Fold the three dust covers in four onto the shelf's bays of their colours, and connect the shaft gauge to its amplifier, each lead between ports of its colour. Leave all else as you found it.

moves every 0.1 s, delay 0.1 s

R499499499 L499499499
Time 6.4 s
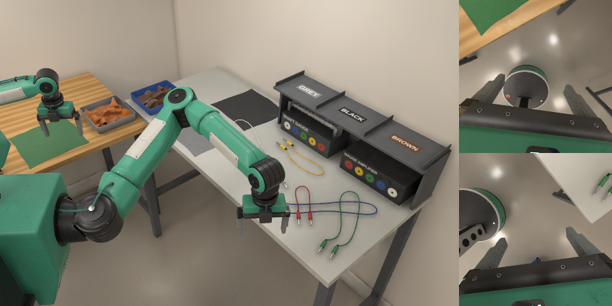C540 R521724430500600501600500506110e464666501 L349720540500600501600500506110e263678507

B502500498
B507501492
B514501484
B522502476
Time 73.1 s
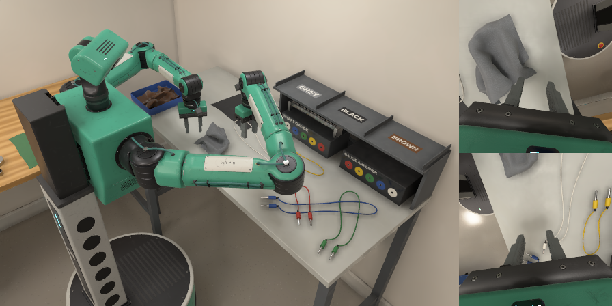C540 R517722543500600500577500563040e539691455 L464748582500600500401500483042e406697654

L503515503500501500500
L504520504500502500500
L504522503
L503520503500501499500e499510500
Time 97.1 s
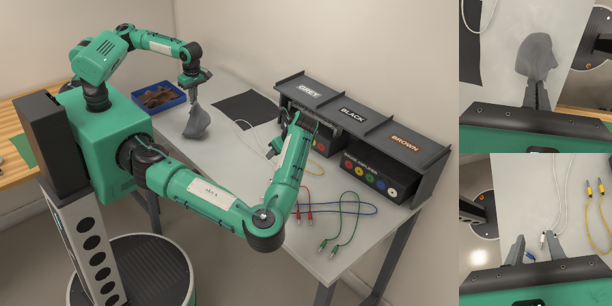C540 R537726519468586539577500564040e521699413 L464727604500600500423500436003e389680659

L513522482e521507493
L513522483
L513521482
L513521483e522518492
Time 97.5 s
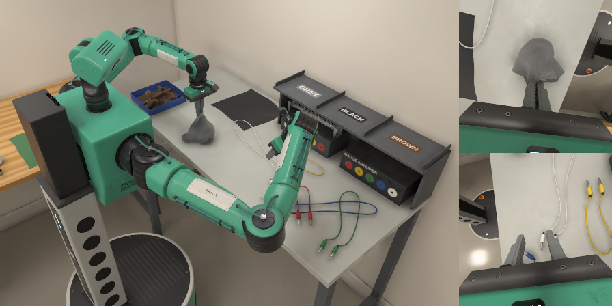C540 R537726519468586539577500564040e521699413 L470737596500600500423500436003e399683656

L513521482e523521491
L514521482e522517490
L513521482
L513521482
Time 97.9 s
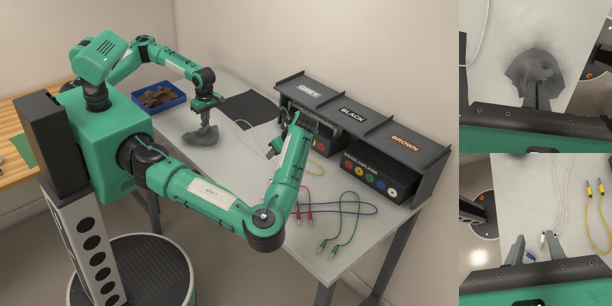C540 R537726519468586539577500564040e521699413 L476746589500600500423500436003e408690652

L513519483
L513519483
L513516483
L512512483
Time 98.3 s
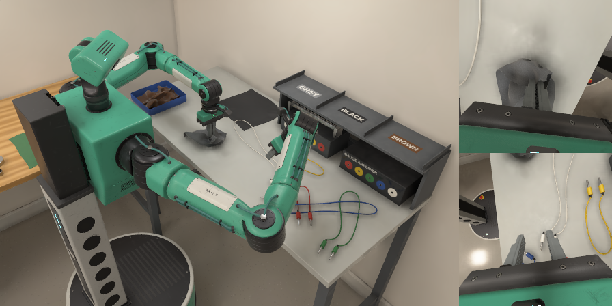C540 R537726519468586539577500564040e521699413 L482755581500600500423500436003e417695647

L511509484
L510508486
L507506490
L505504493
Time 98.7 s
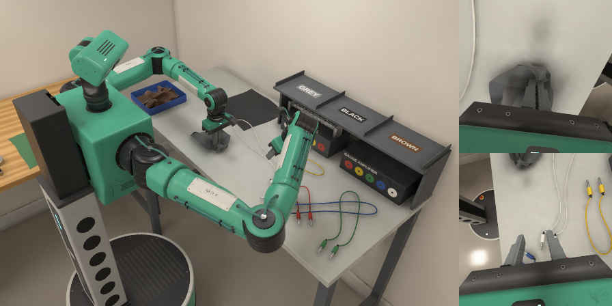C540 R537726519468586539577500564040e521699413 L488760575500600500423500437003e424698641

hold
hold
hold
hold
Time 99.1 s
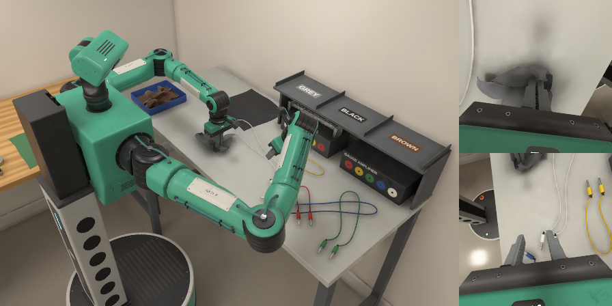C540 R537726519468586539577500564040e521699413 L489761573500600500423500437003e425699640

hold
L499499500500500500523
L499498500
hold
hold
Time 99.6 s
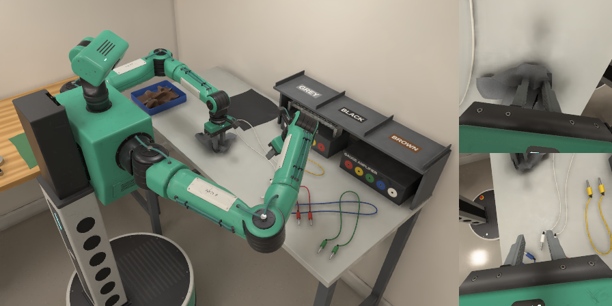C540 R537726519468586539577500564040e521699413 L489761573500600500423500437026e425699640

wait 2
L499496499
L499492499500500500503
L500487498e502491498
L500483498500500500504
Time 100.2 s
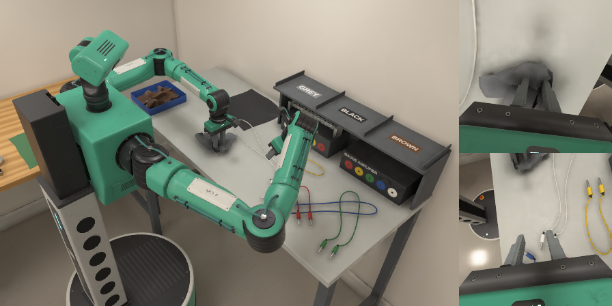C540 R537726519468586539577500564040e521699413 L490759573500600500423500436029e426698640

L500479498
L499477500500500499504
L496475505
L493473511500500500506
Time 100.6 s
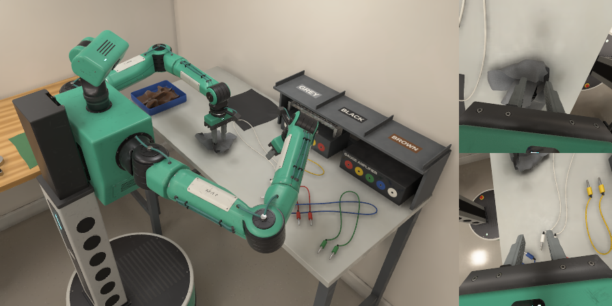C540 R537726519468586539577500564040e521699413 L490750572500600500423500436034e426693639

L488471518
L484470524500500500504
L482470528e475484517
L480473529e473484517
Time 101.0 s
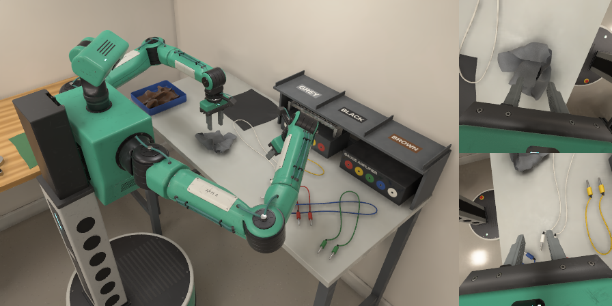C540 R537726519468586539577500564040e521699413 L485738580501600500423500437044e419688644

L478477529
L476482530
L475487531
L476490529
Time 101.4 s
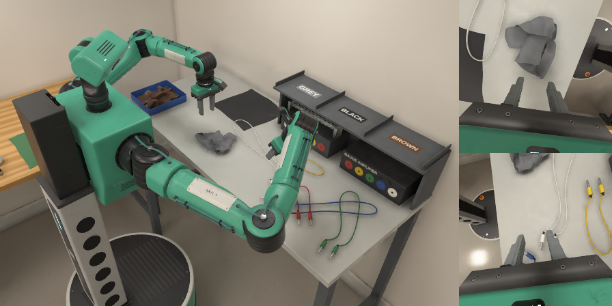C540 R537726519468586539577500564040e521699413 L476729593501600500423500437044e407683652

L480492522
L487494514
L493497507
hold
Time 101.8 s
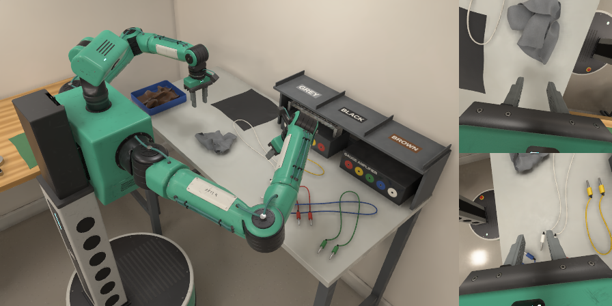C540 R537726519468586539577500564040e521699413 L469727601501600500423500436044e396683657

hold
hold
L499501499500497500500
L499504498500495500500
L499509497500491500500
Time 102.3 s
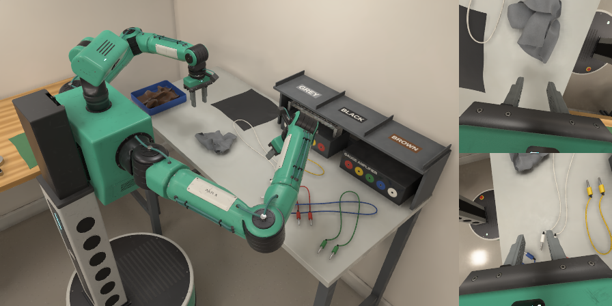C540 R537726519468586539577500564040e521699413 L469727601500600500424500435044e395683657

L499512497500487500500
L499513496500485500500e503502499
L500514495500484500497
L500514495500483500500
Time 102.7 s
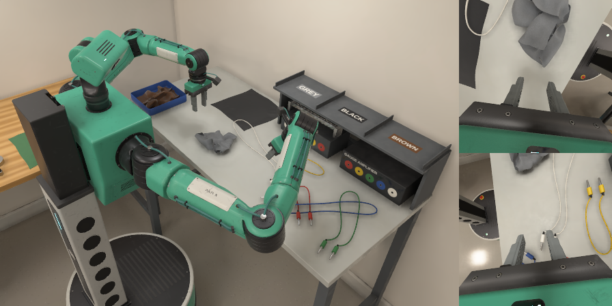C540 R537726519468586539577500564040e521699413 L469732600500600500436500423044e396684657

L499515495500483500500
L499514496500484500500
L499515496500484500497
L500515495500484499500
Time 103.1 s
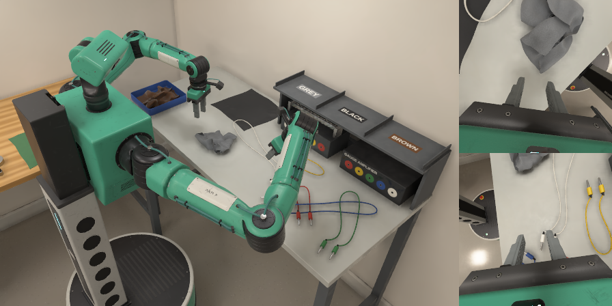C540 R537726519468586539577500564040e521699413 L470738598500600500456500410041e398686657

L500515495500484499500
L499513496500485500500
L499512496500485500500
L499509496500489500500
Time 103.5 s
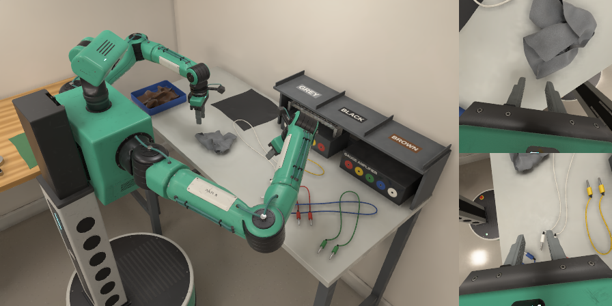C540 R537726519468586539577500564040e521699413 L470745596500600500478500402038e399689657

L499506497500493500500
L499503499
hold
hold
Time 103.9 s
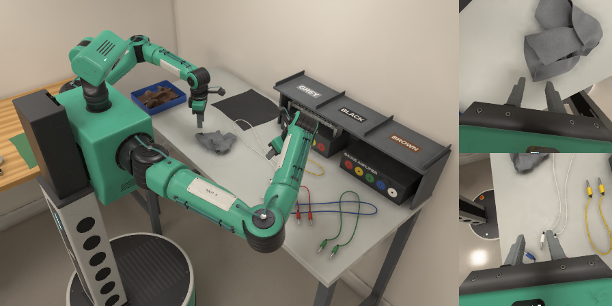C540 R537726519468586539577500564040e521699413 L470748595500600500490500400038e401691656

hold
L499502500500499500497e499498501
L498506500500499500496
L498512499
L498516499
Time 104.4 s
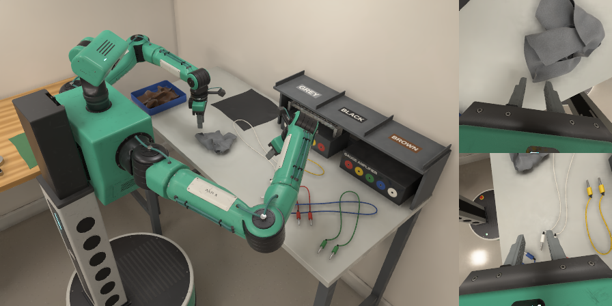C540 R537726519468586539577500564040e521699413 L470749595500600500491500400034e400690656

L498517499
L498517499
L498515499
L499512499
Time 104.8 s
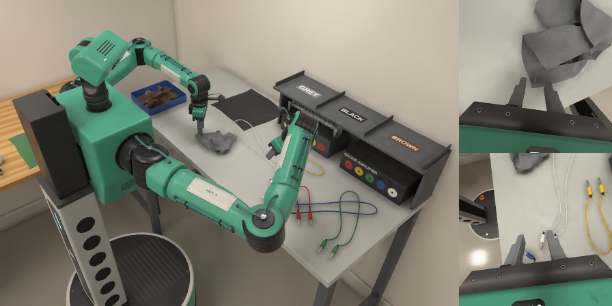C540 R537726519468586539577500564040e521699413 L470757594500600500491500400034e401695656

L499510500
L499509500
L499506500
L498504500
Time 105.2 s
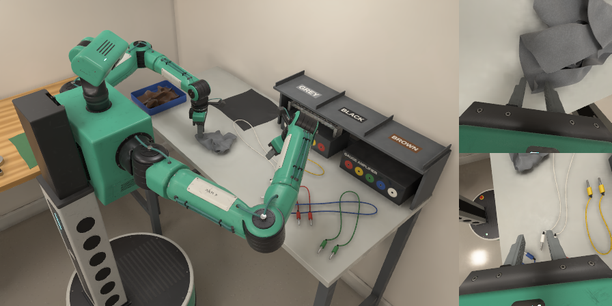C540 R537726519468586539577500564040e521699413 L470762594500600500491500400034e401698656

hold
hold
hold
L499499500500500499485
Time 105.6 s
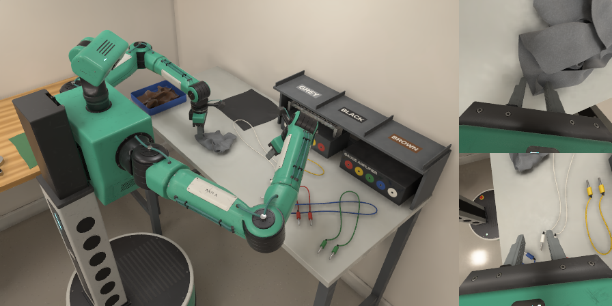C540 R537726519468586539577500564040e521699413 L470763594500600500491500400034e401698656

hold
hold
hold
L499500500500500500482
